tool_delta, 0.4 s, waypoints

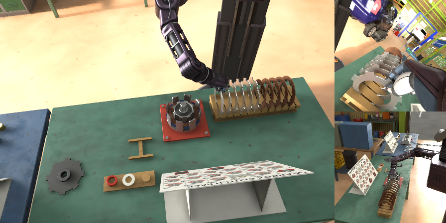R 170 761 640, 17 98 2, 98 -17 11, 0, tips 12 35 104, 19 45 105, 5 45 105, -8 34 50, -18 33 45. Base. Camera 912, -5 81 58, 100 6 0

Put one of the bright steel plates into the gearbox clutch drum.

R501503481t502519492i499491496m499490494r500501498l500501499 B500500500
